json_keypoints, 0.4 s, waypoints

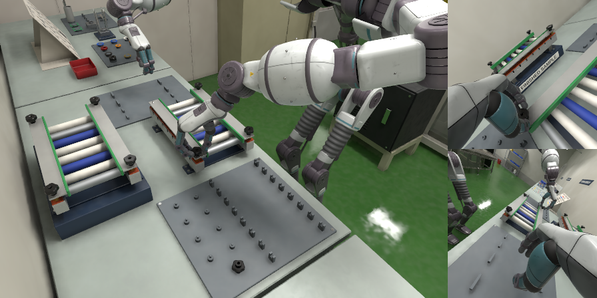R 671 -430 126, 0 0 -100, 0 100 0, 52, tips 21 22 153, 34 94 155, 9 94 154. L 727 132 111, 1 0 -100, -97 26 -1, 23, tips 21 -35 153, 34 -78 154, 9 -78 154. Base. Camera 1034 774 723, -40 -64 -66, -85 53 0
{"right": {"points": [671.2, -429.5, 245.8, 671.3, -465.8, 125.9, 671.1, -394.1, 125.7], "thumb": [21.3, 21.8, 152.9], "index": [33.8, 93.9, 154.9], "middle": [9.0, 93.9, 154.1]}, "left": {"points": [726.2, 132.1, 230.6, 706.3, 137.4, 110.4, 748.2, 126.3, 110.8], "thumb": [21.2, -34.6, 153.2], "index": [33.7, -78.2, 154.4], "middle": [9.0, -78.4, 154.1]}, "base": [0.0, 0.0, 0.000]}

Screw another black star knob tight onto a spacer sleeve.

{"right": {"points": [671.2, -429.6, 245.6, 671.2, -465.8, 125.7, 671.0, -394.1, 125.5], "thumb": [21.3, 22.0, 152.9], "index": [33.7, 93.2, 154.8], "middle": [8.9, 93.2, 154.0]}, "left": {"points": [726.3, 131.8, 230.2, 714.9, 138.5, 110.2, 737.6, 125.7, 110.1], "thumb": [25.2, -70.1, 139.5], "index": [30.9, -61.9, 149.2], "middle": [7.8, -63.1, 147.8]}, "base": [0.1, 0.1, 0.000]}
